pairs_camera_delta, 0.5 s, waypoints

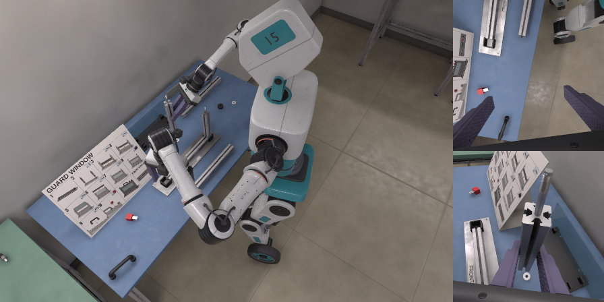R -257 -166 1506, -61 69 39, -49 -71 51, 30. L -192 114 1159, 1 57 82, 96 23 -17, 128. Base. Camera 2116, -1 -57 -82

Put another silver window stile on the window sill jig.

R: position x=+0 y=+1 z=-2 rotation rx=+0.0 ry=-0.1 rz=+0.1 grip=-29 | L: position x=+1 y=+1 z=-1 rotation rx=+0.1 ry=+0.0 rz=+0.0 | base forward=+0 left=+0 turn_left=+15.2
